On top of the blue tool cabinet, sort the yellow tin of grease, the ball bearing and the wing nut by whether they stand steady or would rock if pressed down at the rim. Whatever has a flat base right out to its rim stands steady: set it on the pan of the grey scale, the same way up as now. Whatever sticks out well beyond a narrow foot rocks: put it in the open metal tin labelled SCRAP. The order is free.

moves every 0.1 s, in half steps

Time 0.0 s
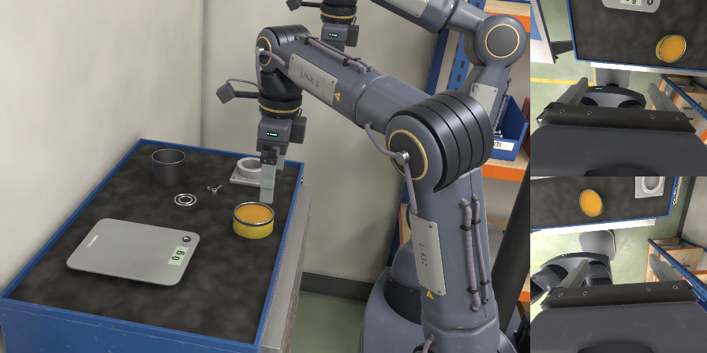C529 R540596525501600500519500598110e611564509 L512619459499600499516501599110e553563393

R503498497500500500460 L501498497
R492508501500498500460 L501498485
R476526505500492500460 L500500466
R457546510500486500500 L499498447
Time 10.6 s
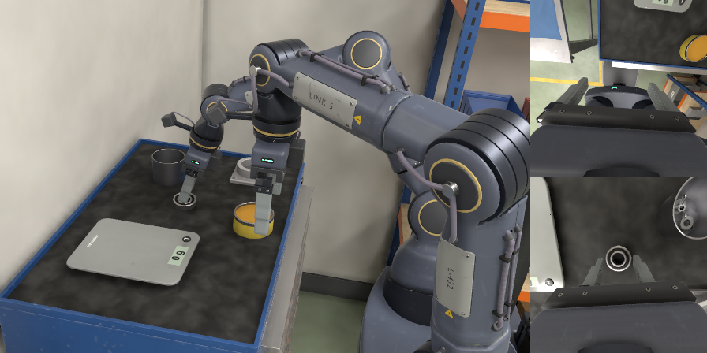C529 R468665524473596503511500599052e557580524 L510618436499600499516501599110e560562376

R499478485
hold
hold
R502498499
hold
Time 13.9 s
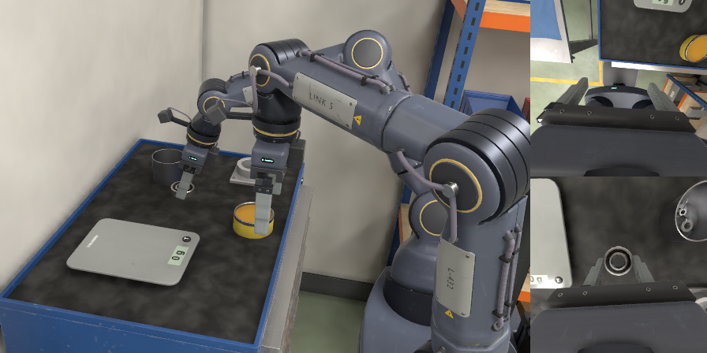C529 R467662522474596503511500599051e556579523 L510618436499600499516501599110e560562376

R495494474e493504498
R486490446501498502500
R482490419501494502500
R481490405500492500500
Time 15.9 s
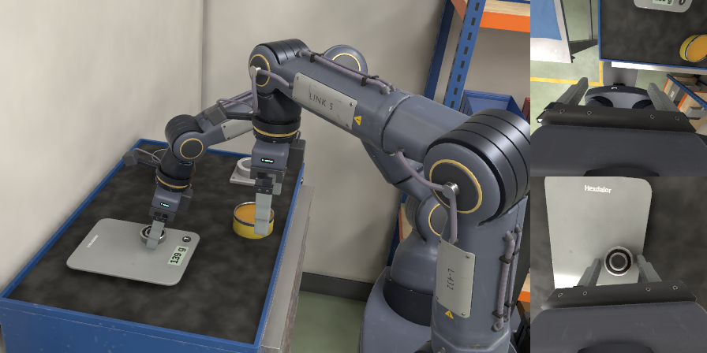C529 R457668486473596501501499600066e542584509 L510618436499600499516501599110e560562376

hold
hold
R503498501
hold
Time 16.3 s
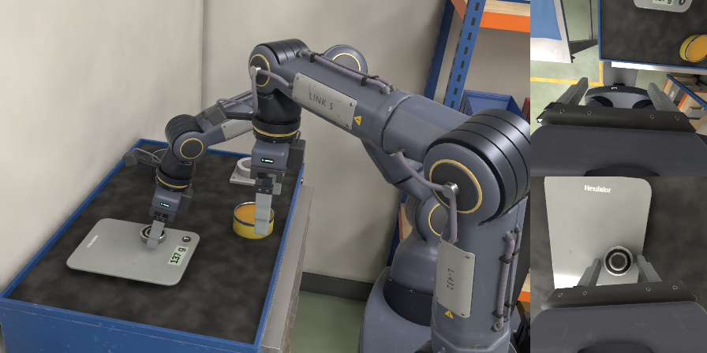C529 R457668486474596501501499600066e542584509 L510618436499600499516501599110e560562376

hold
hold
R509476501
R519454506499500503540
R547450516499500503540
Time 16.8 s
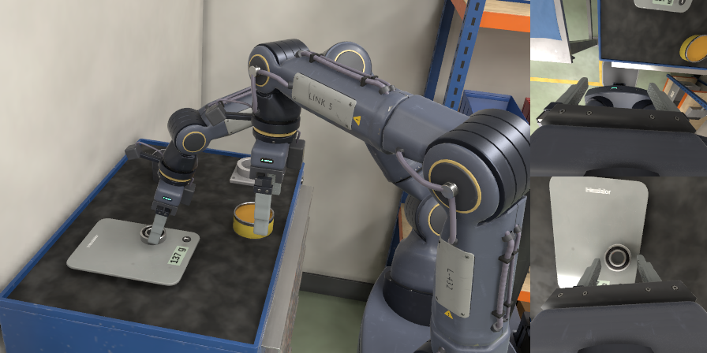C529 R459664486473596501501500600066e545581510 L510618436500600499516501599110e560562376

R575462527501502502540
R591474532501502504539
R599484535500500504500
R598490538499500503500
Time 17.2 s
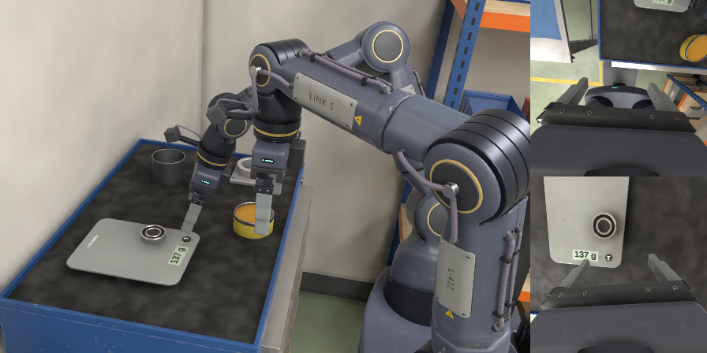C529 R477658493470595501502500600110e563572514 L510618436500600499516501599110e560562376

R595492537499502503500
R591494536501502502500
R591494536501502504500
R583496533
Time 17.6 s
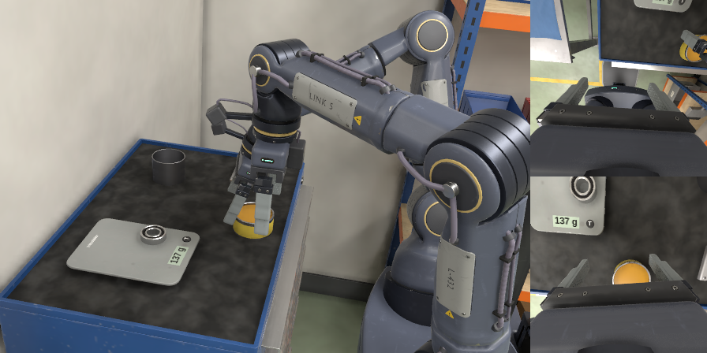C529 R496657501467594501503500600110e584566516 L510618436500600499516501599110e560562376

R573500530499500503500
R549510522
R528516513
R510512505
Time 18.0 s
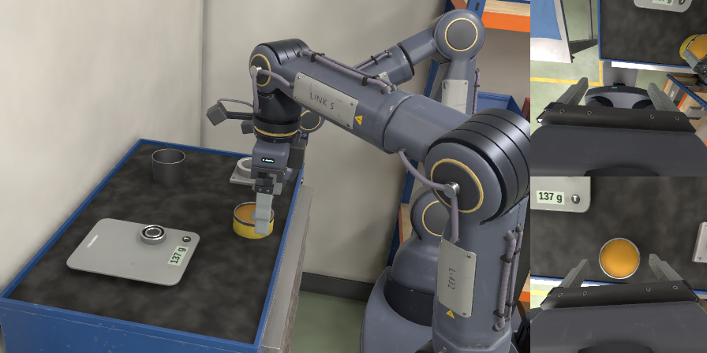C529 R508659506466594501503500600110e595565515 L510618436499600499516501599110e560562376

R505504502
hold
hold
R499516498
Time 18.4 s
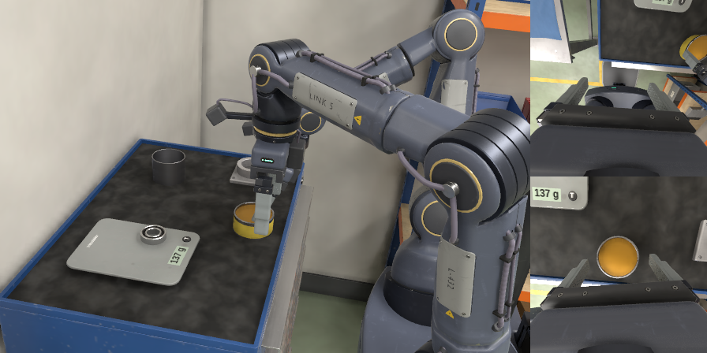C529 R508659506466594501503500600110e595565515 L510618436499600499516501599110e560562376

R497534497
R495540498
R497538497500500500460
R499526496502500499460
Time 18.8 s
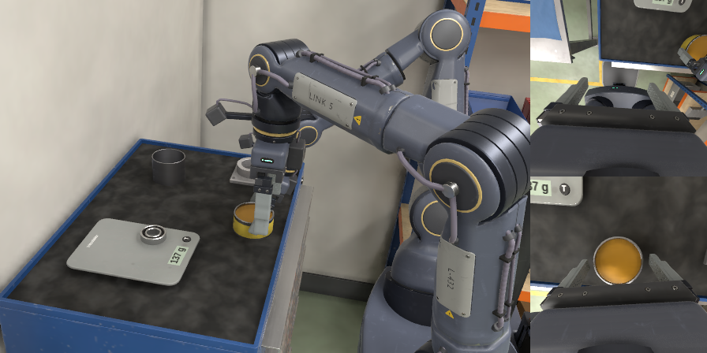C529 R507667506466594501503500600110e588566517 L510618436499600499516501599110e560562376

R499516498502500499460
R499508498
R499498498
R501474497500500500460
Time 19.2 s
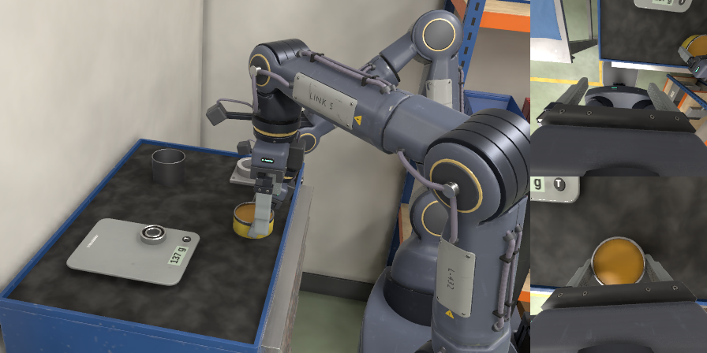C529 R506670506467594501503499600086e586566517 L510618436499600499516501599110e560562376

R499452496501500502460
R490448491501500502490
R485458489500500500490
R488476492500500500490
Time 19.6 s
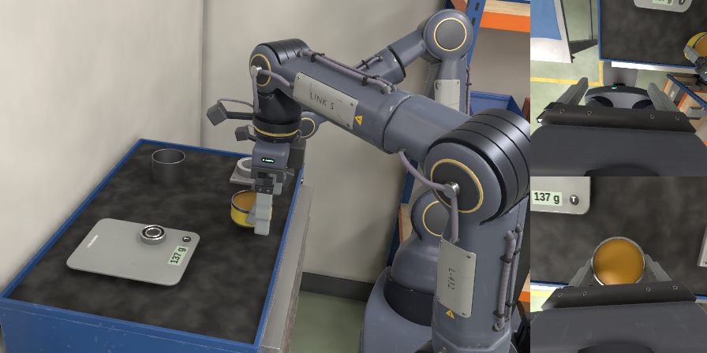C529 R504661505467594502503499600086e590565516 L510618436499600499516501599110e560562376

R496490495
hold
R502496499
hold
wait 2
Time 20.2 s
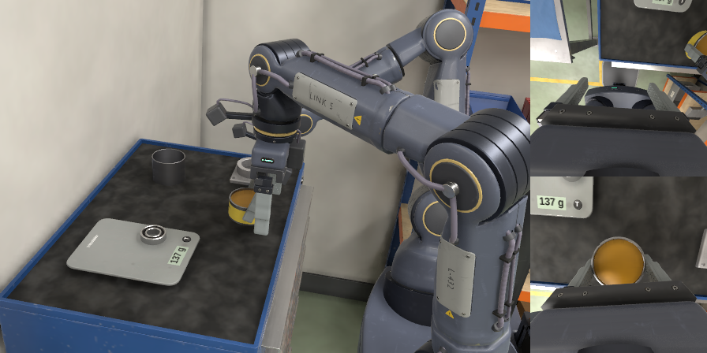C529 R503660504467594502503499600086e590565516 L510618436499600499516501599110e560562376

R481486488
R455476477
R429476465500498500500
R413484456498496501500e416520504
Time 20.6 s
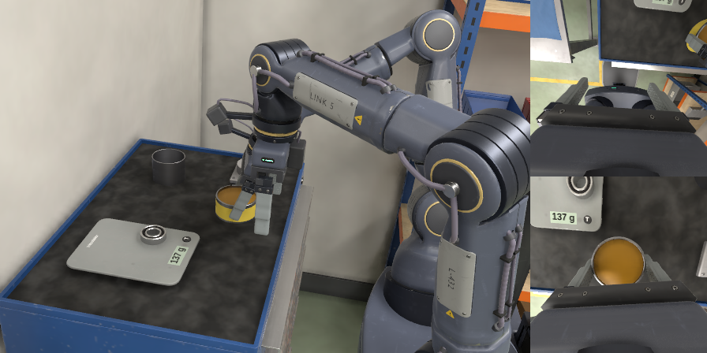C529 R494656500467594501503499600086e582566516 L510618436499600499516501599110e560562376

R406490450499494503500
R402492450501494502500
R400492446
R399494448501496502500
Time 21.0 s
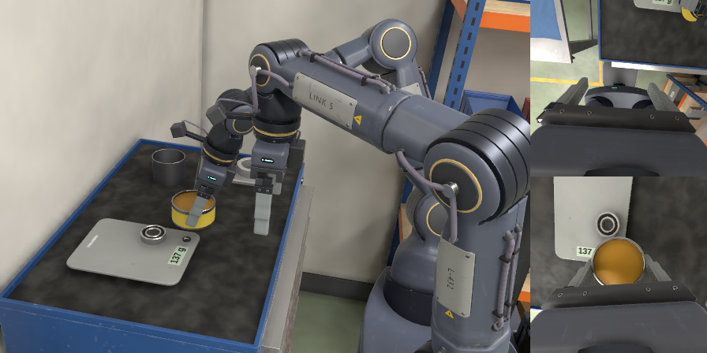C529 R473655489467594500499500600086e561572514 L510618436499600499516501599110e560562376

R400496450499494503500
R401496452
R402498450501496502500
R411504450501494502500
